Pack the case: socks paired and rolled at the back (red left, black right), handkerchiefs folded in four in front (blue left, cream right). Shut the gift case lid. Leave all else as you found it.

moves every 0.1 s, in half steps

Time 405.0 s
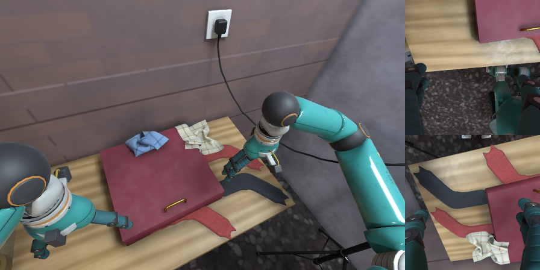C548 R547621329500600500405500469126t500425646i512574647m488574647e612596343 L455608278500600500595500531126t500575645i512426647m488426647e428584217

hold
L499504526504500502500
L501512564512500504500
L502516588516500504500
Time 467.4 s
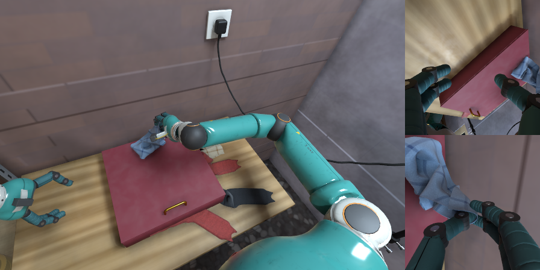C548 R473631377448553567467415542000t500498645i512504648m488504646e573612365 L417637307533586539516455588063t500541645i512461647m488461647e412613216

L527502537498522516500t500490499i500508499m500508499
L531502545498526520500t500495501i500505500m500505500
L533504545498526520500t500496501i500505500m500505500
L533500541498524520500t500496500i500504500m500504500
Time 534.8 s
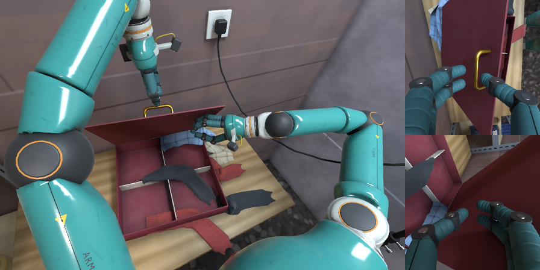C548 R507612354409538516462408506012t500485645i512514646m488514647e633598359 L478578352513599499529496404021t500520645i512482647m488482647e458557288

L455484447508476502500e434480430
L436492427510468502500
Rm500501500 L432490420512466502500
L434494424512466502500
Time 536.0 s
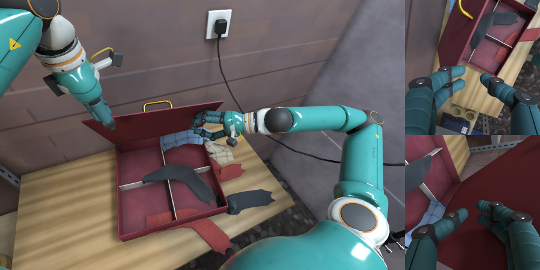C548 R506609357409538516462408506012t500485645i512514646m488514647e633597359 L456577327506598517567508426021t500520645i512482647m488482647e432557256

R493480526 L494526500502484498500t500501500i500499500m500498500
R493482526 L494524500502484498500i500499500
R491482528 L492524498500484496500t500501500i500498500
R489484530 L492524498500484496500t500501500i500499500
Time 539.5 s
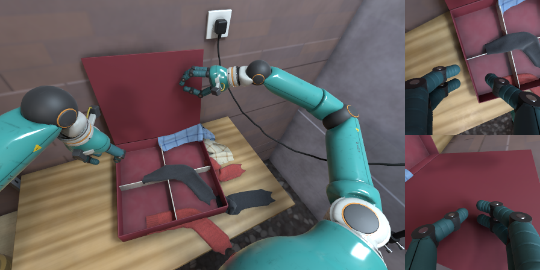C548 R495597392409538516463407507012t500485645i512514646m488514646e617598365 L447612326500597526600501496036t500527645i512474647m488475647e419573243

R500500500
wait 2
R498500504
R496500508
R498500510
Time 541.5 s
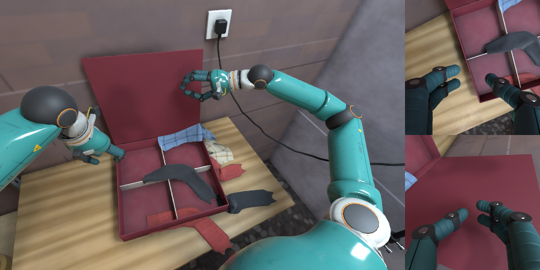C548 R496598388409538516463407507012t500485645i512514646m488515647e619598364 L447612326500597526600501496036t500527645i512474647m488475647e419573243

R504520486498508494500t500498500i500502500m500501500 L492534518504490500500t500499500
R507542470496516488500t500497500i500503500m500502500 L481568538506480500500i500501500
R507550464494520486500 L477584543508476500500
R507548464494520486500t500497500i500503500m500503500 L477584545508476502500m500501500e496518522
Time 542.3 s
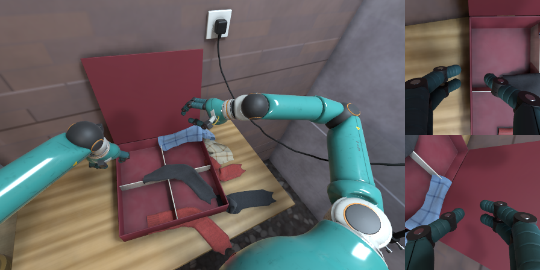C548 R500618375425556535450417524023t500479646i512519647m488519647e617596364 L438644343490593534596500528033t500525645i512476647m488475647e418581252

R495548470494518488500 L489558526506486502500
R485548474492518488500 L496538508
R481548476492518490500 L498526502502500500500
R483548476492518490500e444508509 L498526504
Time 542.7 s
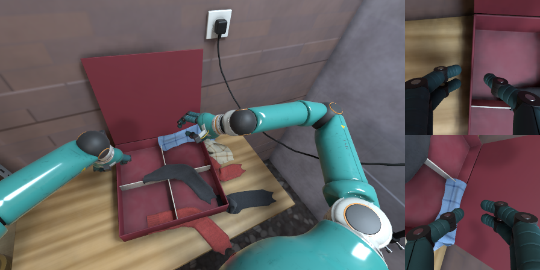C548 R497628369435563542448423536024t500479645i512520647m488520647e607599367 L437653345488593535595500531033t500525645i512476647m488475647e418585256

R483552476492518490500e442508507 L500526506e502504508
R483550478494518490500 L500526504
R483550478494520490500 L500524504
R483554476492520490500 L498532502
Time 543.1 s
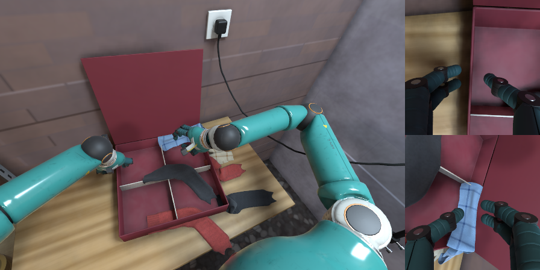C548 R494638365445569547448428545024t500479645i512520647m488520647e594602368 L437658346488593535595500531033t500525645i512476647m488475647e418587258

R483548478492518490500 L496528504
R484544480494516492500 L498526504
R490526488496510494500 L500516502
R496510496
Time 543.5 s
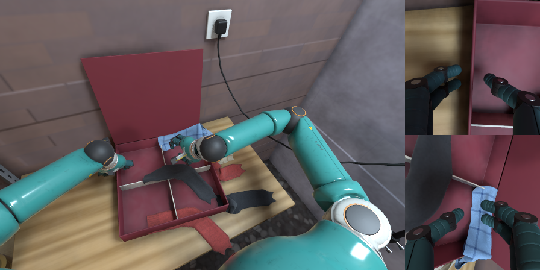C548 R491647361455575549449433555024t500479645i512520647m488520647e583606367 L436663347488593535595500531033t500525645i512476647m488475647e418589259

hold
hold
R526490515492502512500t500498500i500502500m500502500 Lt500497499i500503499m500503499
R553482529481506524500t500496500i500504500m500504500e602502508 Lt500488496i500510497m500510497
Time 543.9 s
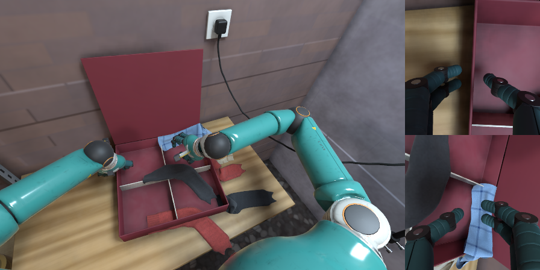C548 R494646363451574546454433558026t500478646i512521647m488521647e587607368 L436663347488593536595500531029t500524645i512477646m488477647e418589259

R565482535477506525500e620500503 L504498502t500496500i500505500m500506500
R565482531477506525500t500497500i500504500m500503500e620502493 Lt500495502i500507501m500507501
R565482531479506526500t500497500i500503500m500503500e620500483 Lt500500502i500502501m500503501
R565480533479506528500t500496500i500504500m500504500e621492473 L500500500t500497500i500504500m500505500
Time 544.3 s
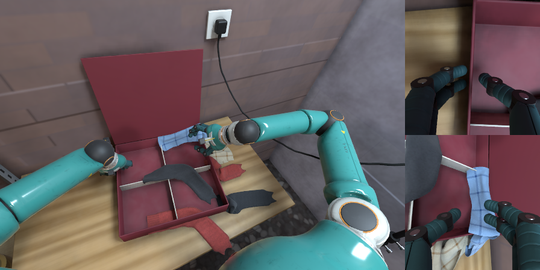C548 R507642369440571538468435569033t500474646i512525647m488524647e613606366 L437663347488593536595500531017t500518646i512484647m488484647e418588259

R563482533477506525500 Lt500495500i500505500m500506500
R561484535477506525500t500497500i500503500m500503500
R547490539476504521500t500498500m500502500 Lt500496500i500505500m500505500
R535504541470502515500t500498500i500502500m500503500 Lt500495500i500505500m500501500
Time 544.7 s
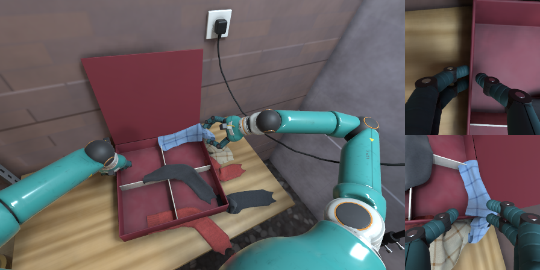C548 R520639378429564527483446583041t500470646i512528647m488528647e635604358 L437663347488593536595500531007t500513645i512488647m488489647e418589259

R527508543468502513500t500498500i500502500m500502500 Lt500495500i500501500
R527508543470504513500t500498500i500502500m500502500 L502502500t500495500m500500499
R529508541470504513500i500502500 Lt500495500
R529510541470504513500t500498500i500502500m500502500 Lt500492496i500509497m500509497
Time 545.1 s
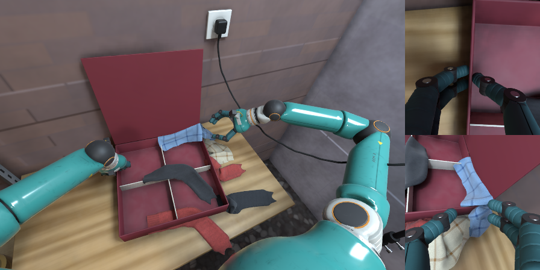C548 R526641386423562514490466593045t500468646i512530647m488530647e641603354 L437663347488593536595500531002t500507646i512488647m488488647e418589259

R529510543470504513500 Lt500481488i500520491m500520491
R529510543468504515500t500498500i500502500m500502500 Lt500472480i500528485m500528486
R529508541468502515500m500502500 Lt500472480m500526486
R525508539472502513500e498520502 Lm500526486
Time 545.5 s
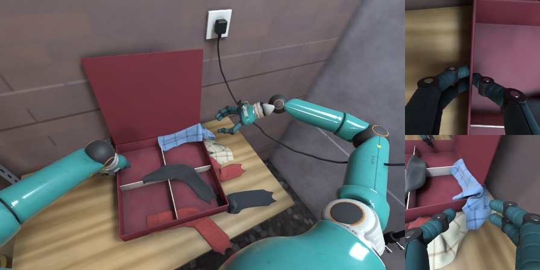C548 R532643395417555502495488599049t500467646i512532647m488532647e643607353 L437663347488593535595500531000t500505644i512491646m488491646e418589259

R513504524484502508500t500499500 Li500526486
R506502508
R502504498498500500500
R500500498
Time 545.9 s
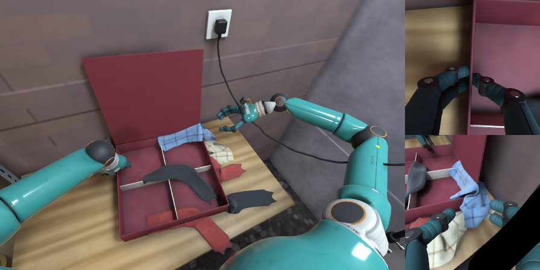C548 R533643397415553500496493600050t500466646i512532647m488533647e643609353 L437663347488593535595500531000t500505644i512491646m488491646e418588260

hold
hold
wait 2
R494498498510490494500
R490498494520480486500t500501500m500499500
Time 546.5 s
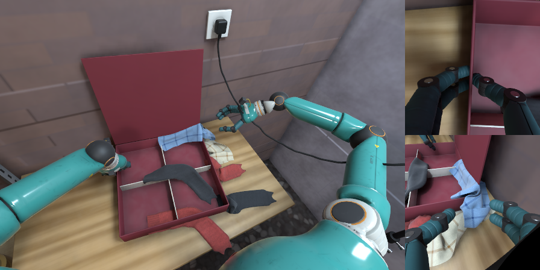C548 R532643397417556499490488599050t500466646i512532647m488533647e642609354 L437663347488593535595500531000t500505644i512491646m488491646e418588260

R488498494524476485500
R490498494522476485500i500499500
R492498494522476485500
R492498494524476485500t500501500m500499500
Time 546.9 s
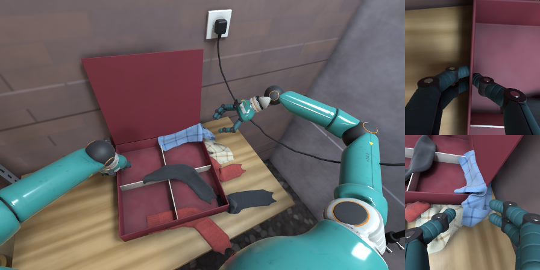C548 R531643395425566495471473592048t500467646i512532647m488532647e638609357 L437663347488593535595500531000t500505644i512491646m488491646e418588260

R490498492524474483500
R488498492522476483500
R488498494522476485500i500499500m500499500
R490498494522476485500t500501500
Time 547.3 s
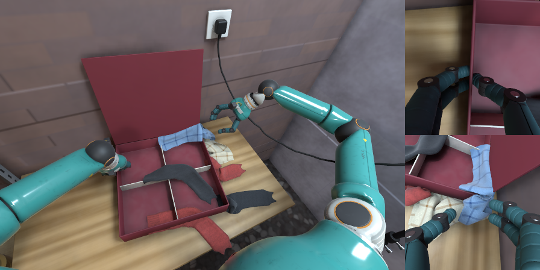C548 R529643394433574494453464581047t500467646i512532647m488531647e632608360 L437663347488593535595500531000t500505644i512491646m488491646e418588260

R490498492522476485500i500499500
R488498492522476485500m500499500
R488498492524476485500t500501500i500499500e472484511
R488498492524476485500
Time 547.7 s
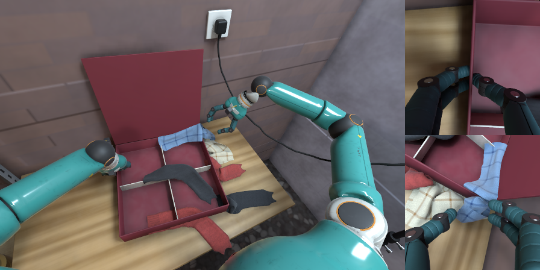C548 R526643392445583497433458561045t500468646i512531647m488531647e626606362 L437663347488593535595500531000t500505644i512491646m488491646e418588260

R488496492522476485500t500501500i500499500m500499500
R490498492522476485500
R490500492522476485500t500501500i500499500m500499500
R490500490522476485500 Lt500473482
